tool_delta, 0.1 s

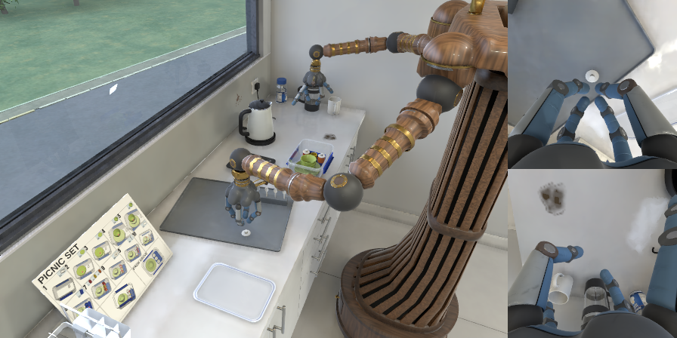R 333 933 2029, 0 100 -2, -55 2 84, 53, tips 0 -37 179, 146 0 158, 0 36 179, -146 0 157. L -58 1008 1091, 0 100 -1, 97 0 -26, 22, tips 0 21 178, 21 0 178, 0 -21 178, -20 0 178. Base. Camera 1102, -1 57 82, 100 2 0

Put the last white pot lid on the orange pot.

R500500500500500500501t500500500i501500500m500500500r500500500 L504503523500501499508t500504500i504500500m500496500r496500500 B500500500
